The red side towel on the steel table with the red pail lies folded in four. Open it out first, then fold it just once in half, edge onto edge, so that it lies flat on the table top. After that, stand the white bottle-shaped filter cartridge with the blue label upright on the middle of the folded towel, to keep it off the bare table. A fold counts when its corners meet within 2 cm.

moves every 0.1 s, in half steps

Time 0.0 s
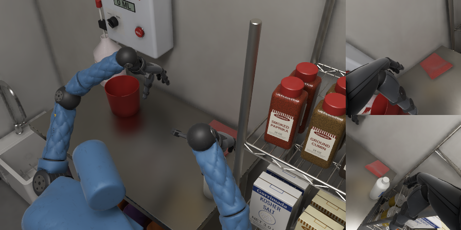C542 R522708432500600500564500577096t517487622i529606624m506607625r482607621e531716365 L472713527500600500436500423096t517513622i529394623m506393625r482393621e390708510

R496498499 L496498499m500501500r500501500
L509512502500502500500t500495502i499506501m500506500r501506500
L525532508500506500500t500489502i499511501m500512500r501512500
L542556515501510498500i499511501m500512500r501512500
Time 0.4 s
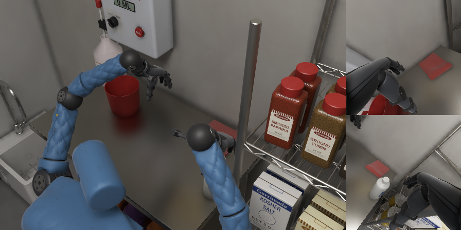C542 R522708432499600500564500577096t517487622i529606624m506607625r482607621e531716365 L476718528500600500434500425087t517506624i528403625m506401625r483402621e392710511

L554570519501512498500t500489500m500511500r501511500
R498496499 L560578522501514498500t500497500i500505500m500505500r500505500
L561580520501514498500t500497500i500504500m500504500r500503500e536540520
L563580519501514498500t500498500i500501500m500501500e540540515
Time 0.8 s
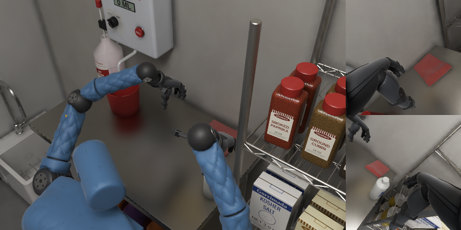C542 R523708432499600500564500577096t517487622i529606624m506607625r482607621e531716365 L488734532500600501427500431075t517500624i528409625m506409625r483409621e398718517

L564578520500514497500t500489501i500504501m500503500r500501500e544544513
L563580522500514497500t500499500i500501500m500501500
L563580522501514498500t500495500i500505500m500503500
L563582522501514498500t500503499i500500499m500499500
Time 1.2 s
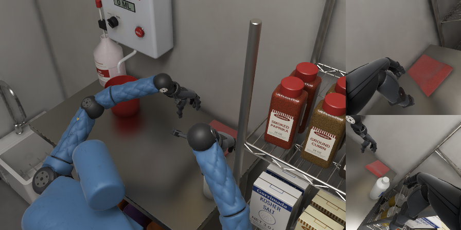C542 R522708432499600500564500577096t517487622i529606624m506607625r482607621e531716365 L505755538501600501419501441066t517494624i527412625m506411625r484410621e408728519

L563580522503514497500t500497500i500501500m500501500
L561580520503514497500t500503500i500498500m500499500
L559580520501514498500t500502500m500499500
L556582521500510497500
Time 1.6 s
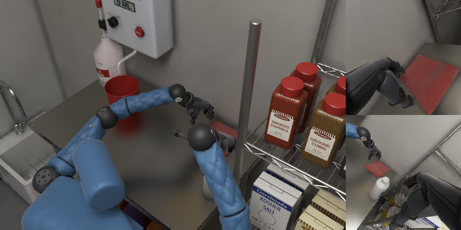C542 R523708432499600500564500577096t517487622i529606624m506607625r482607621e531716365 L519774543502600501414502450068t517495624i527411625m506410625r484410621e420741517

L551584520500506497500
L541574516501502498500
L530558514
L516534509
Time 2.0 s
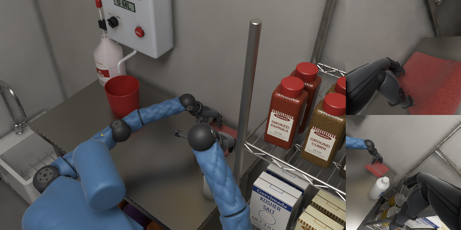C542 R523708432499600500564500577096t517487622i529606624m506607625r482607621e531716365 L528789547502600501413502451069t517496624i527411625m506410625r484410621e433752509

L502512501
L496500499
hold
hold
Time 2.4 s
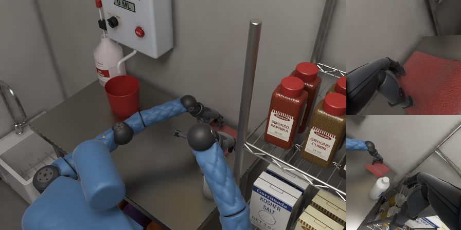C542 R522708432499600500564500577096t517487622i529606624m506607625r482607621e531715365 L529790547502600501413503451069t517496624i527411625m506410625r484410621e435753506

R497498500
hold
L493498496
L490502497499500502500
L488504495497500503500
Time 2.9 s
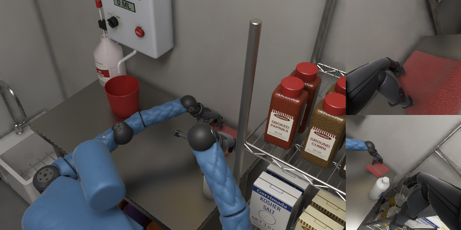C542 R523708432499600500564500577096t517487622i529606624m506607625r482607621e531716365 L529791547501600501413501451069t517496624i527411625m506410625r484410621e435753507

L490506494497500503500
L491508495
L493510496
L494510498
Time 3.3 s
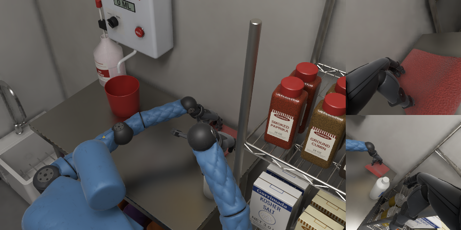C542 R523708432499600500564500577096t517487622i529606624m506607625r482607621e531716365 L528793546500600500413500451069t517496624i527411625m506410625r484410621e434754507

L494508498
L493508496
L493506496
L494508498
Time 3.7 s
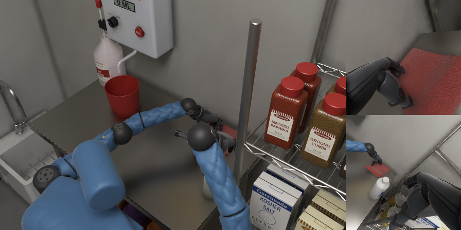C542 R522708432499600500564500577096t517487622i529606624m506607625r482607621e531715365 L528795546501600500413501451070t517496624i527410625m506410624r484410621e434755508

L494510498
L494498498500500500500
hold
hold
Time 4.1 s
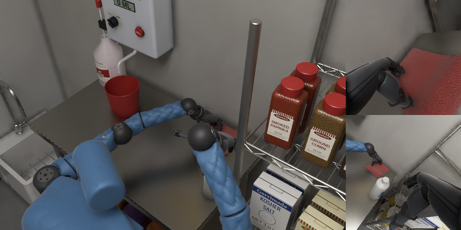C542 R523708432499600500564500577096t517487622i529606624m506607625r482607621e531716365 L529794546501600500413501451070t517497624i527411625m506410624r484410621e434755508

hold
hold
hold
L490504497500500503500
L487506494499502504500
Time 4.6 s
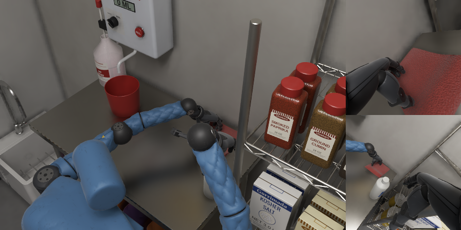C542 R523708432499600500564500577096t517487622i529606624m506607625r482607621e531716365 L528795546500600501413500451070t517496624i528410625m506409624r484410621e433755509

L480506483499514502500m500500501
L472506471499528502500t499501499
L465506468499536502500
L466506463499538502500
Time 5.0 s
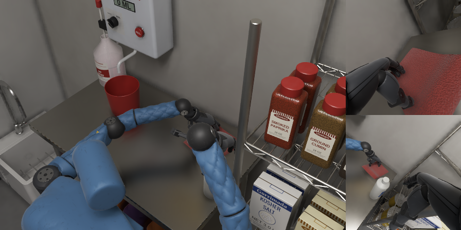C542 R522708432499600500564500577096t517487622i529606624m506607625r482607621e531716365 L523795541501600501405501470070t516496623i528410625m506409625r484410621e425756517

L468504463497538503500
L467504465497538503500m500502501
L467506465496538502500
L467504465497538503500
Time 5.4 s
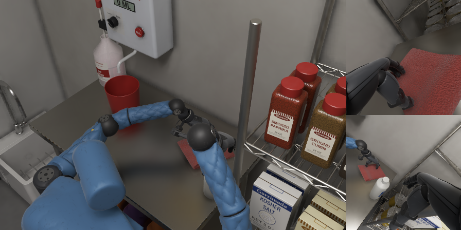C542 R522708432499600500564500577096t517487622i529606624m506607625r482607621e531716365 L517794534501600501400501498070t516496623i527410625m506409625r484410621e418758523

L467504465497538503500t501501501e487510510
L469506466497540503500e486510507
L469506466497540503500t501500501
L467504465499538504500m500501500
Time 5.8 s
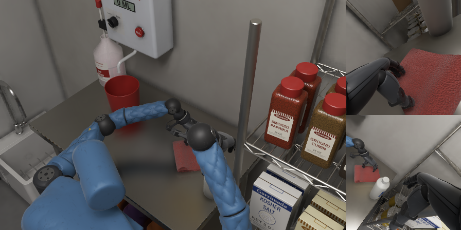C542 R522708432499600500564500577096t517487622i529606624m506607625r482607621e531716365 L511794526501600500404501527070t517497624i527410625m506410625r484410621e414760526

L467504465500538503500
L469506466499538502500r500502500
L469504466497538503500t500496500i500502500m500501500r501506500
L469504466499538504500t500493500i500504500m500502500
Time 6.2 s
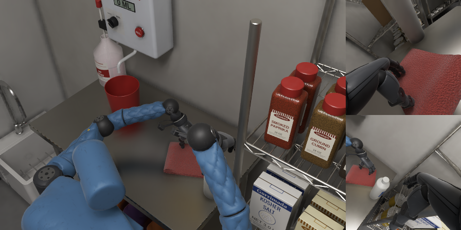C542 R522708432499600500564500577096t517487622i529606624m506607625r482607621e531716365 L506794520501600500413501550069t517496624i527411625m506411625r484412621e412763527

L469504466500538503500
L467504465499538502500t500496500m500502500r500503500
L469504466499538502500i500503500m500502500r500504500
L469504466500538503500e508504496
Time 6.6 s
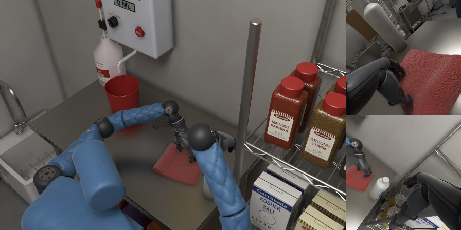C542 R522708432499600500564500577096t517487622i529606624m506607625r482607621e531715365 L499795512500600499433501574061t516491624i527414625m506414624r484418621e412765528

L469504466500538503500t501500500r500503500e508502496
L472502471499534502500m500501501r500502500e509506495
L483504480499520502500
Lr500501500
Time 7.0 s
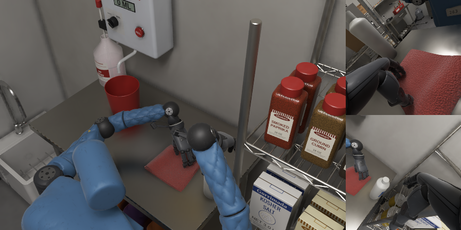C542 R522708432499600500564500577096t517487622i529606624m506607625r482607621e531716365 L495795507500600499448501586060t517492624i527415625m506416624r484420621e412765527

hold
L496504499500502500500r500501500
hold
hold
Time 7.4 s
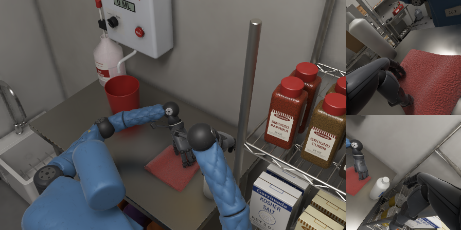C542 R522708432499600500564500577096t517487622i529606624m506607625r482607621e531716365 L495794507500600499449501586060t517492624i527415625m506416624r485421621e412765527

L498480496
L501460493500498503500r500499500
L506462484500488500500r500496500
L511476478501476498500r499494500
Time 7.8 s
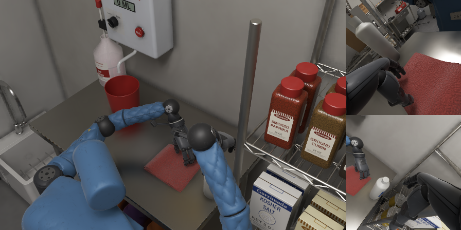C542 R523708432499600500564500577096t517487622i529606624m506607625r482607621e531716365 L496789505500600499444501583060t517491624i527415625m506415625r484419621e413762527

L513488475501470498500m500499500
L516494472500470500500
L517496470500470500500e498488499
L516496472500472497500
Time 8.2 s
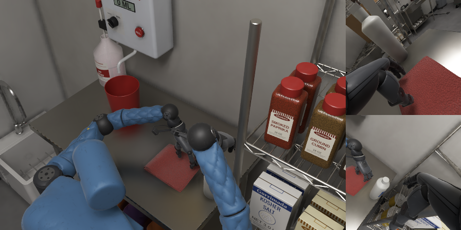C542 R523708432499600500564500577096t517487622i529606624m506607625r482607621e531715365 L500788499500600500426500567060t517491624i527415625m506415625r484415621e412760527

L507496482500484497500
L500498494
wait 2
L496496499500500500500
hold
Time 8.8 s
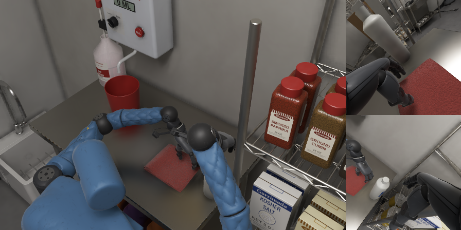C542 R523708432499600500564500577096t517487622i529606624m506607625r482607621e531715365 L501787497500600499423501564060t517491624i527415625m506415625r484415621e412759527

L498510499
L500530497
L501538496
L503534497
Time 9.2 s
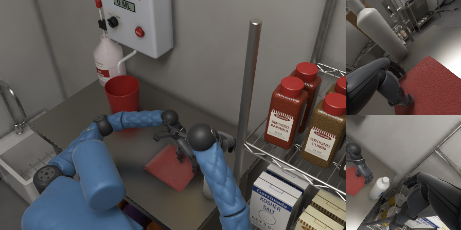C542 R523708432499600500564500577096t517487622i529606624m506607625r482607621e531715365 L502793497500600499423500564060t517491624i527415625m506415625r484415621e412762527

L500524497
hold
L497510500t500499500
Li500499500
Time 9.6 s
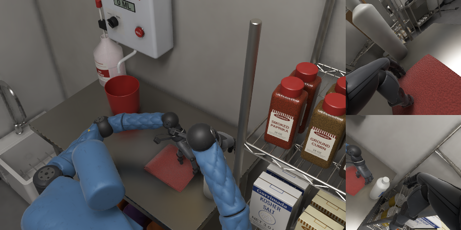C542 R522708432499600500564500577096t517487622i529606624m506607625r482607621e531715365 L502795497501600500423501564061t517493624i527416625m506415625r484415621e412764527

Lt500498500
hold
L497508500
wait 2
L497506500t500494500i500505500m500505500r500505500
Lt500495500
Lm500505500
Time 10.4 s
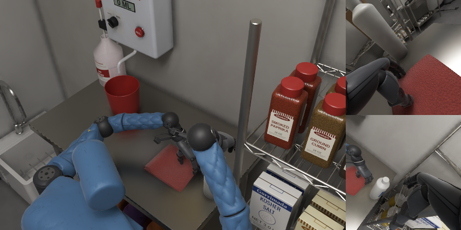C542 R522708432499600500564500577096t517487622i529606624m506607625r482607621e531715365 L502795497500600500423501564058t517492624i527417625m506417625r484417621e412764527

Lt500495500i500505500m500505500r500505500
Li500505500m500505500r500505500
Li500505500m500505500r500505500
L497508500t501495500i500505500m500505500r500505500
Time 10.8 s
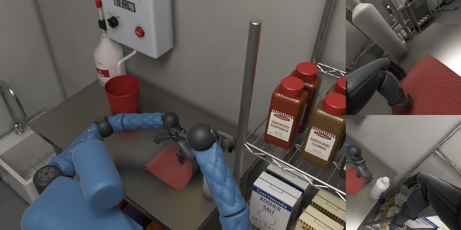C542 R522708432499600500564500577096t517487622i529606624m506607625r482607621e531715365 L502795497500600500423500564051t516490623i526423625m506423624r485424621e412764527

Lt501494500i500505500m500505500r500505500
Li500505500m500505500r500505500
Li500505500m500505500r500505500
Lt500493500i500505500m500505500r500505500
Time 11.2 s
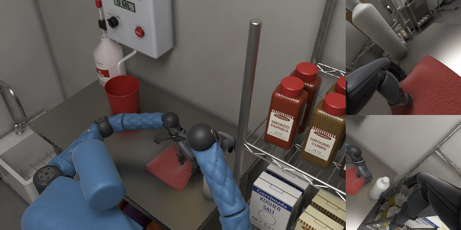C542 R522708432499600500564500577096t517487622i529606624m506607625r482607621e531715365 L502795497500600500423501564046t516490623i526427625m506427625r485429621e412764527

Li499505500m500505500r500505500
L494506500i499506500m500506500r500505500
Lt501498500i499506500m500506500r500506500
L496508502i499507500m500506500r500506500
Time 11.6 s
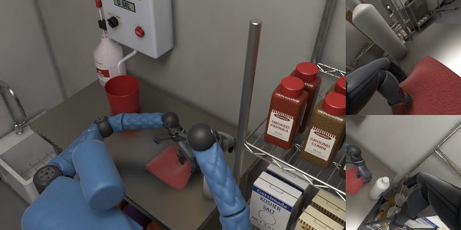C542 R522708432499600500564500577096t517487622i529606624m506607625r482607621e531715365 L502795496501600500423501564041t516488624i526431625m506431625r486435621e412764527

Li499507500m500506500r500506500
Li499508499m500506499r501506500
Li499508499m500506499r501506500
Li499508499m500506499r501506500
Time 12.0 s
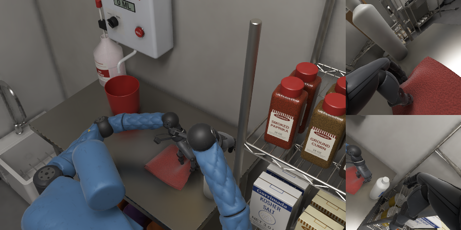C542 R522708432499600500564500577096t517487622i529606624m506607625r482607621e531715365 L502795496501600499423501564037t516490624i525437625m506436625r486442621e412764527

Lr501506499
Li500501499m500505500r501506499
Lm500505500r501506500
Lm500505500
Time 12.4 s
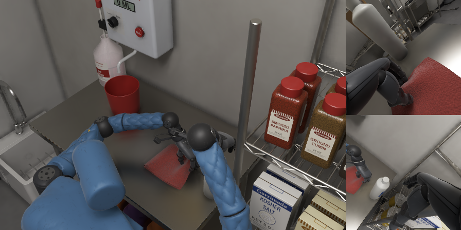C542 R522708432499600500564500577096t517487622i529606624m506607625r482607621e531715365 L502795497501600499423501564034t516491624i525439625m506441625r487449621e412764527

Lm500506500r500503500
Lt501487499i500503499m500502499r500496499
L496506502t501474496i499510497m500505497
Lt503464492i499516494m500508495r500496500
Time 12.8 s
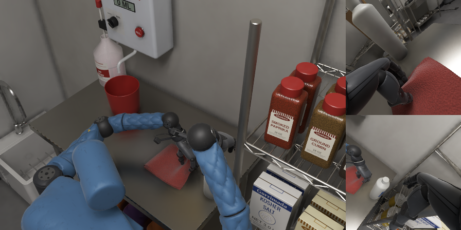C542 R522708432499600500564500577096t517487622i529606624m506607625r482607621e531715365 L502795497500600500423501564025t517484623i525442623m506444624r487449620e412764527

Lt503465491i499516494m500509496r500500501
Lt503477493i499512496m500508498r500503500
Lt503479493i499511496m500509498r500504500
Lt503478492i499513495m500509497r500505500
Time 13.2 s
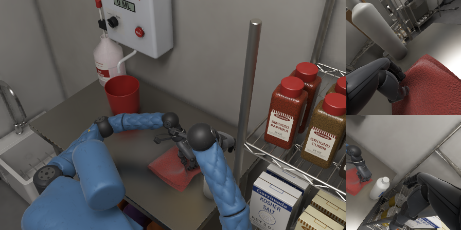C542 R522708432499600500564500577096t517487622i529606624m506607625r482607621e531715365 L502795497500600500423500564004t517469621i524449622m506448623r487448621e412764527

L497504500t503476492i499514495m500510497
Lt503475491i499515495m500511496r500503499
L496500502t503474490i499515494m500511496
L495486503t504472489i499517493m500511495
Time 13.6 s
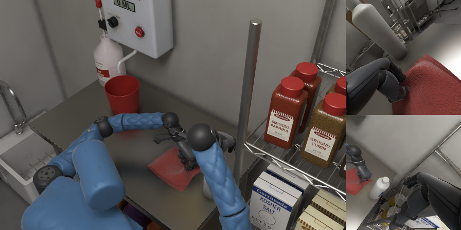C542 R522708432499600500564500577096t517487622i529606624m506607625r482607621e531715365 L502795497500600499423501564003t516470622i524451623m506451624r487451621e412764527

L493466505498498499500i499517493m500511495
L489444507t504470489
L482434509i499517492
L481436510i499517492
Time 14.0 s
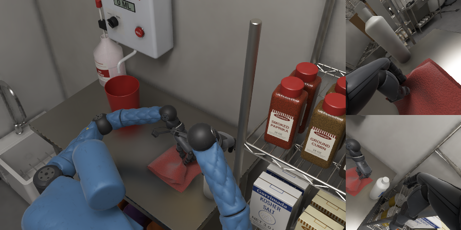C542 R522708432499600500564500577096t517487622i529606624m506607625r482607621e531715365 L500785498501600499423502563003t516471623i524452624m506452625r487452621e411759528

L483448511t504468488
L488470508i499518491
hold
Lt504467487
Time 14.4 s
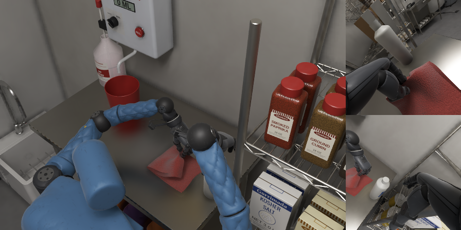C542 R522708432499600500564500577096t517487622i529606624m506607625r482607621e531715365 L498778500501600499423502563003t516471623i524452624m506452625r487451621e410756528

hold
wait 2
L496496499
hold
L496496499
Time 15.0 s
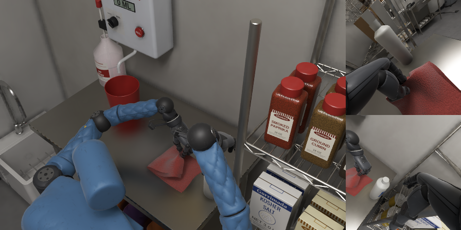C542 R522708432499600500564500577096t517487622i529606624m506607625r482607621e531715365 L498778500501600499423501563003t516471623i524452624m506452625r487451621e410756528

hold
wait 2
L483478511
L467458524e477480509
L453446534e467476511
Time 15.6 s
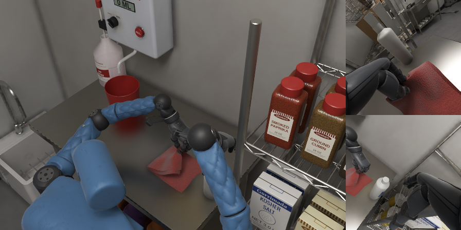C542 R523708432499600500564500577096t517487622i529606624m506607625r482607621e531716365 L495773503501600499423502563002t516471623i524452624m506452625r487451621e407754529

L444448542e463482513
L439452548e456488515
L436462551e456494515
L432474553e450498516
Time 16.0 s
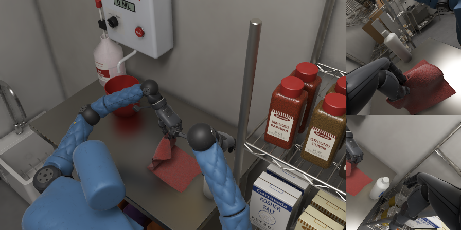C542 R523708432499600500564500577096t517487622i529606624m506607625r482607621e531716365 L482764513501600499423502563002t516471623i524452624m506452625r487451621e397751532

L429484553e446502515
L430496556
L430508556
L432522553
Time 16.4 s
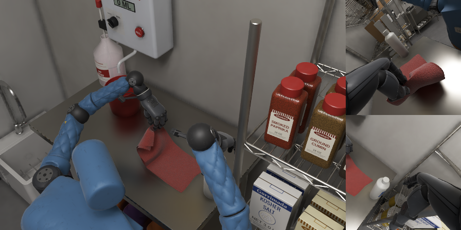C542 R522708432499600500564500577096t517487622i529606624m506607625r482607621e531715365 L467763525501600499423502563002t516471623i524452624m506451625r487451621e384753536

L435532550
L439542548
L444550542e446530505
L451560537e449530502
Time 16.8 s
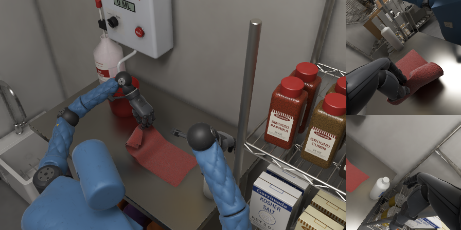C542 R522708433499600500564500577096t517487622i529606624m506607625r482607621e531716365 L453773536501600499423502563002t516471623i524452624m506451625r487451621e371759538

L459564531
L471558522
L480548515
L489526507
